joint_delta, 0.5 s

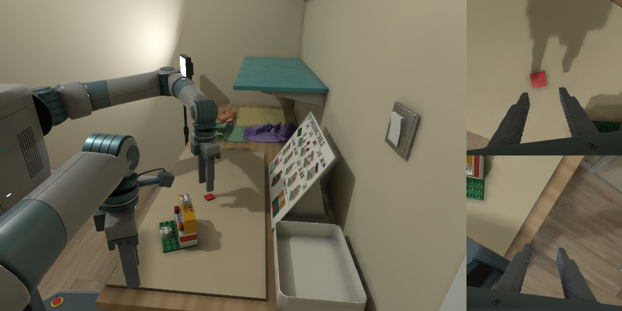R joints 93 49 -83 130 -82 96 -118, 463 -219 917, 0 0 -100, 32 -95 0, 44. L joints 96 43 -98 110 -87 85 -84, 573 213 859, 0 -1 -100, 50 -87 0, 52. Torso joints 603. Base. Camera 658 -642 1384, 1 90 -44, 100 0 2

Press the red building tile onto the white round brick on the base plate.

L477513491486473483483500 B500500500
